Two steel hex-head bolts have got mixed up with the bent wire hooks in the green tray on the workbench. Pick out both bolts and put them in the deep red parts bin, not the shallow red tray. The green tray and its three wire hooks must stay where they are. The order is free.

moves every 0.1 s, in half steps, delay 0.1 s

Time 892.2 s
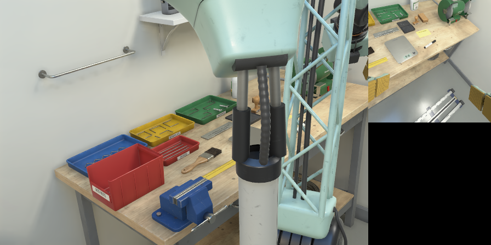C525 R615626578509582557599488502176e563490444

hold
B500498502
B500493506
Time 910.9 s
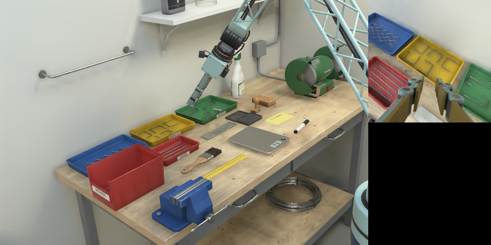C525 R502679696448583519535501593031e589530604

R554530596504524502500
R555534597504522502500
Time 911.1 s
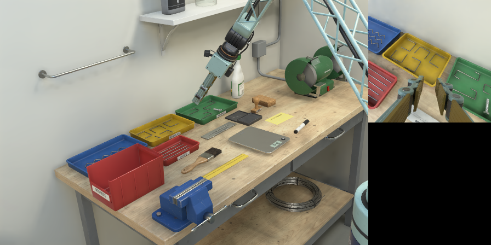C525 R508681706449583524543500590031e591533609

R554538596503522500500
R553542594504522499500
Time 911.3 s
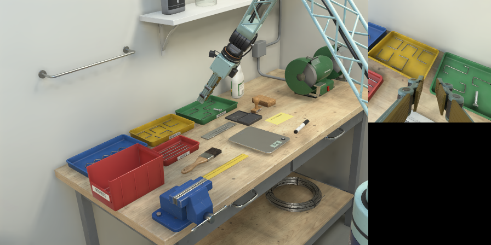C525 R514685716450583527549501587031e593538614

R552548590506522500500
R551550588504522502500
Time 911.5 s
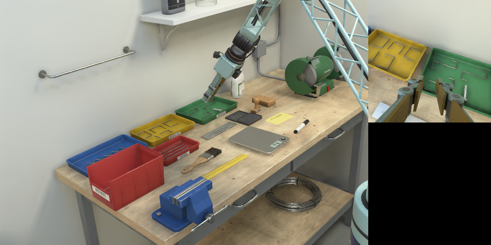C525 R519689725453583531555501583031e594542619

R545552582504520502500
R541550573503516500500
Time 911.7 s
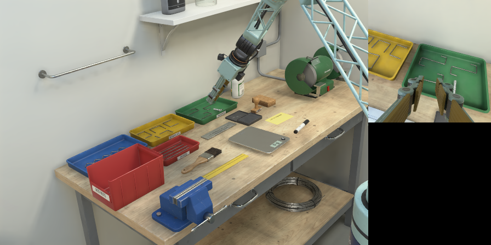C525 R525695734454582534561501579031e596548625

R535542560504514499500
R527536551504514499500
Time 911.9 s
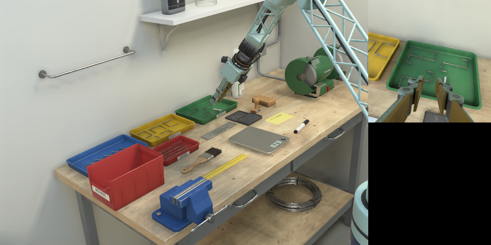C525 R529700741456582536565501576031e597552629

R518526537504510502500
R512518527504508502500
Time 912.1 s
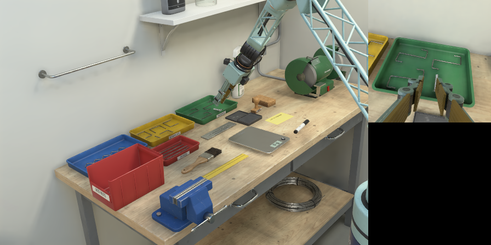C525 R532703746458582538568501573031e597555631

R507510515
hold
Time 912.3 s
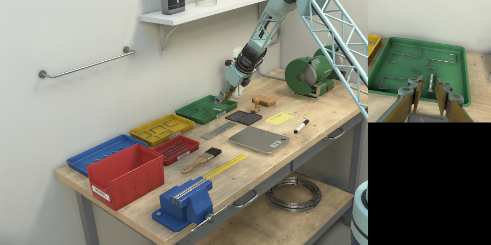C525 R533705748458581540569501572031e598556632

hold
hold
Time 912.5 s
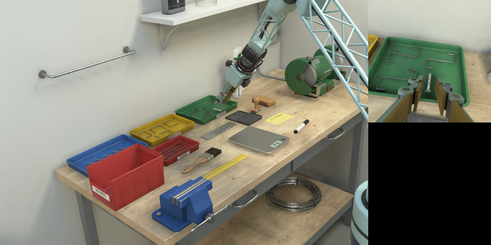C525 R533705749458581540570500572031e597556632

hold
hold
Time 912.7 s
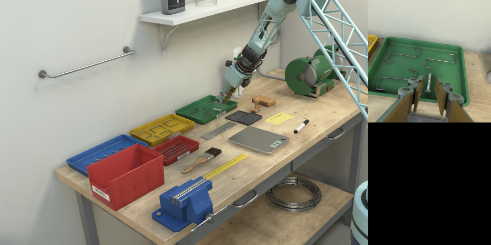C525 R533705748458581541570500572031e597556632

R492512506
R486526512499500498500
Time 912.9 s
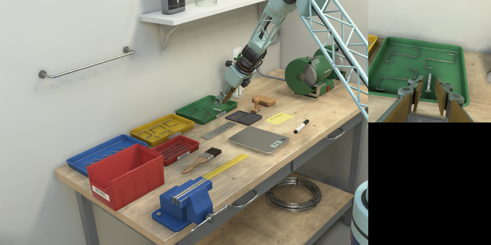C525 R533705748458581541570500572031e597557633

R482538515
R483534514
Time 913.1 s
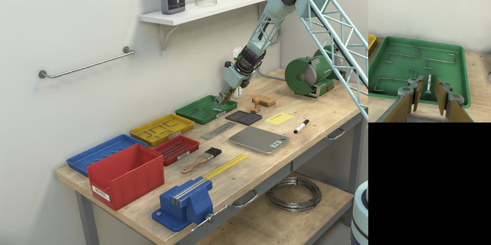C525 R531709750459582540569500572031e595561635

R488524510
R491518508
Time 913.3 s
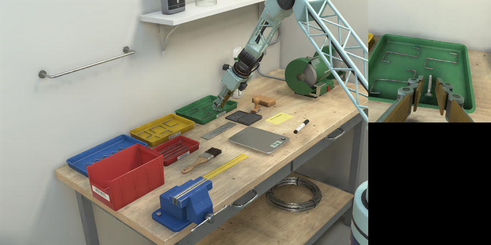C525 R529712751459582540570500572030e594563636

hold
R500500503
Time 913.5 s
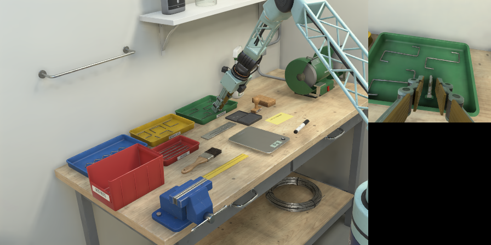C525 R529713752459582540569500572030e594564637

hold
R501500502500500500469
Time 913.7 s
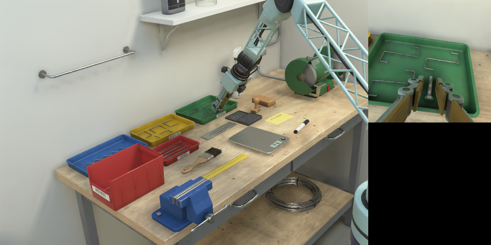C525 R529713752459582540570500572030e594564637

R500500500
hold
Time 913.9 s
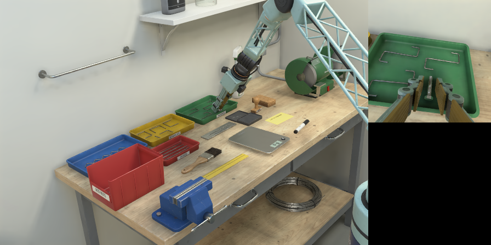C525 R529713752459582540569500572031e594564637

hold
hold
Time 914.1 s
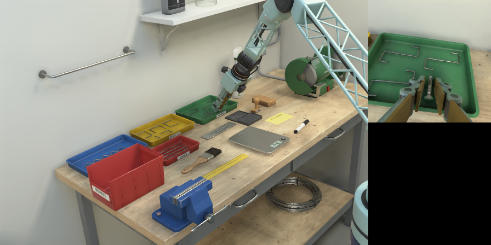C525 R529713752459582540570500572012e594564637

hold
hold
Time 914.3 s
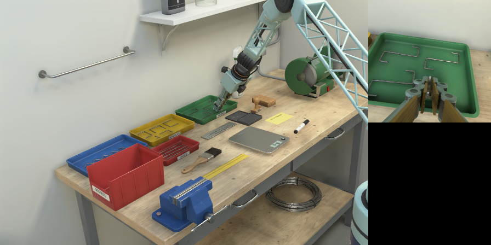C525 R529713752459582540570500572008e594564637

hold
R500486500
R500468500
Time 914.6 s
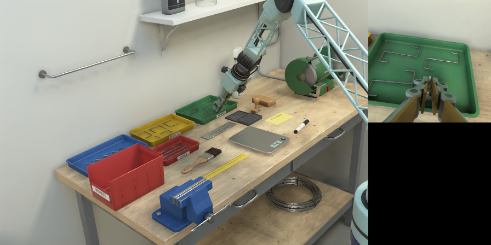C525 R528713752458582540570500572008e594564636

R498444494
R491430484499498498500
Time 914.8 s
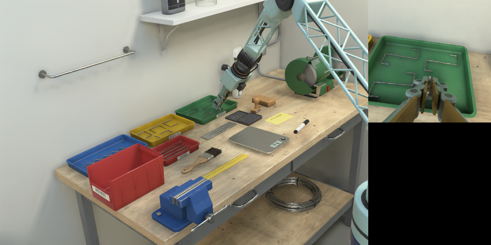C525 R528707752458581541570500572008e594561634

R481424461500492497500
R471424441500486497500
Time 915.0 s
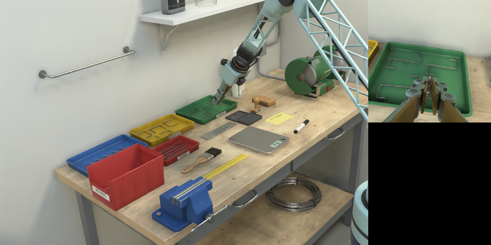C525 R527699749458582540568499573008e595555630

R463428424500482497500
R457432418499480498500
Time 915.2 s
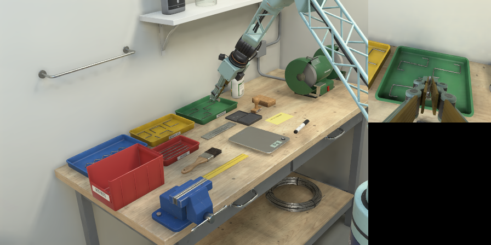C525 R523692741456581539564498577008e594548624

R455438415497478497500
R454444411497478497500
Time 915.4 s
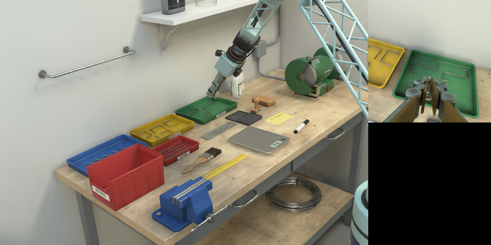C525 R519685733455582536558497581008e593542618

R451452408496478498500
R449460405496478498500
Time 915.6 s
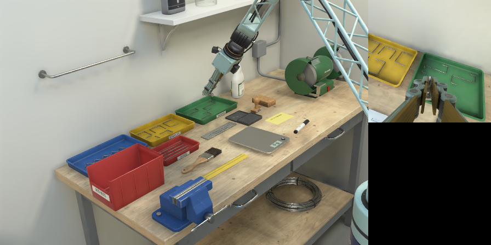C525 R514680723453582533553496585008e592536612

R448470400496476498500
R446476399496474498500
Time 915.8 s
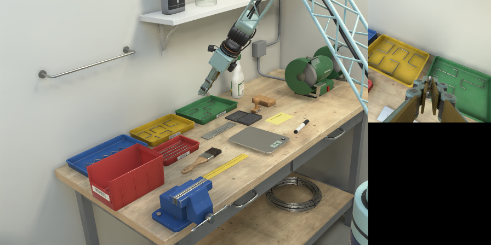C525 R509676713452583529546496589008e591532607

R446484399495474497500
R446488399495474497500
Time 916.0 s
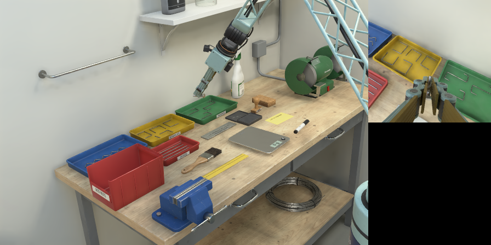C525 R504675706450583526540496592008e590530605

R447494396493474498500
R447498396493474498500
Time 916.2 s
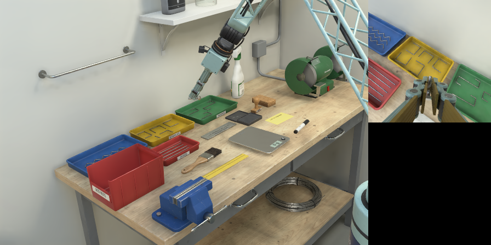C525 R498673692449584519530496595008e587527598

R447500396493474498500
R445502397495474497500
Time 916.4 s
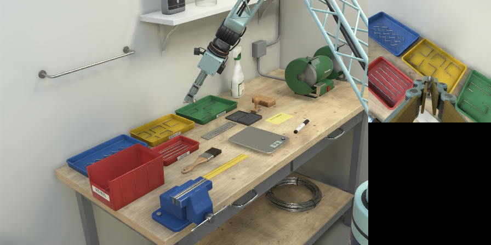C525 R492673682449585514522497598008e585525595

R447502396496474498500
R445502397494472500500
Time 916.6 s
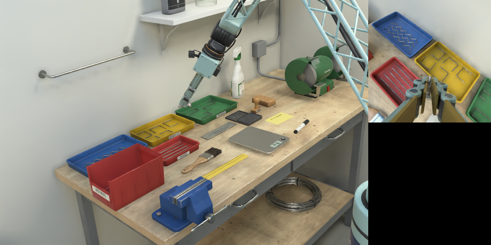C525 R487673671449585509513497599008e582524591

R447502396494472500500
R447502396494472500500
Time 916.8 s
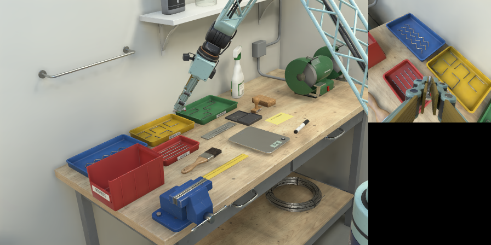C525 R481673661449586503504498600008e579523588

R447502396496472498500
R445502397496472498500
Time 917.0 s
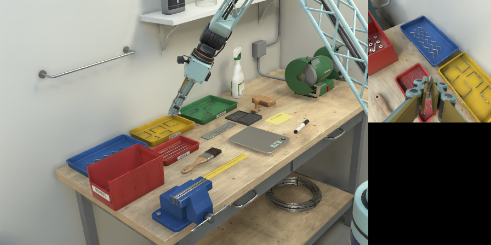C525 R477673653449586500497499600008e578523586

R445502394496472501500
R445500394496472501500
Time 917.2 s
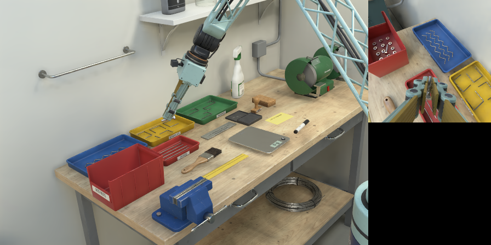C525 R472673642450586494488499599008e574522582

R447500396497472503500
R448502398497472503500
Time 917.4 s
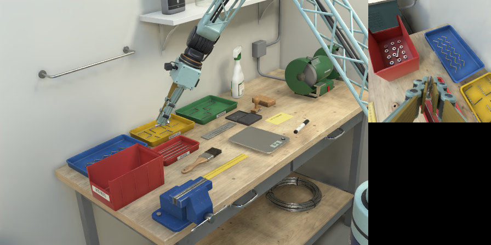C525 R465673629451586488476500597008e570522577

R447502396497472503500
R447502396496472501500
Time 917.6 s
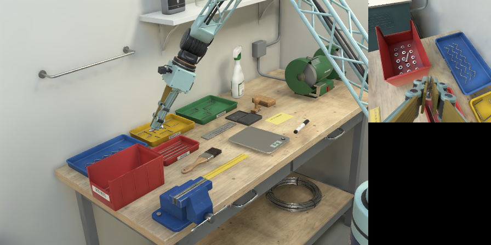C525 R460674619452586484467500594008e566522574

R446500399497472503500
R450502406497474503500
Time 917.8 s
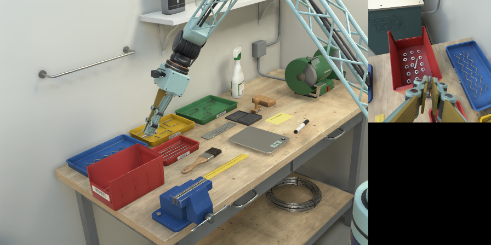C525 R454674608454586479458500591008e562523571

R456500417498476504500
R464502429497480503500
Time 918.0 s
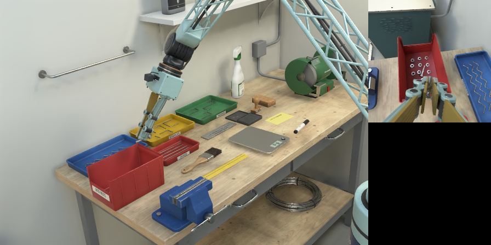C525 R449674599455586475451500587008e559523568

R472500445497484503500
R481502461497490503500
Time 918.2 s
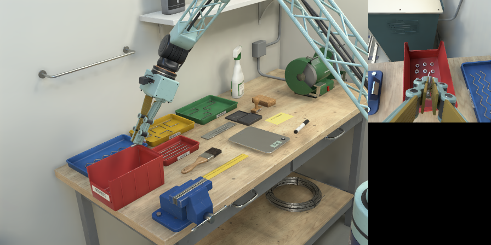C525 R447674594456586473446500584008e558524567

R490500479497494503500
R496500493
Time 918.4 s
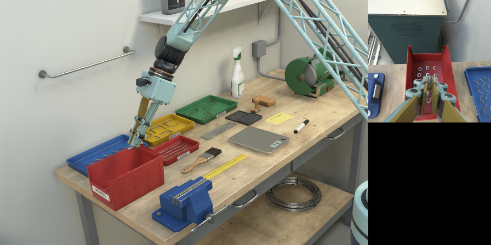C525 R445674591457585471444500583008e556524565

hold
hold
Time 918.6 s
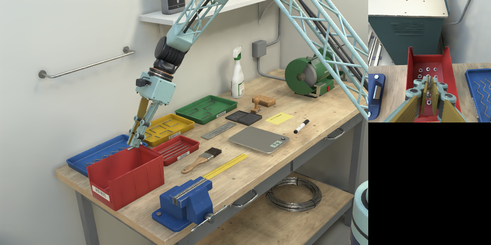C525 R445674591456585470443500582008e556525566

R484504490500502500500
R466510479500506500500
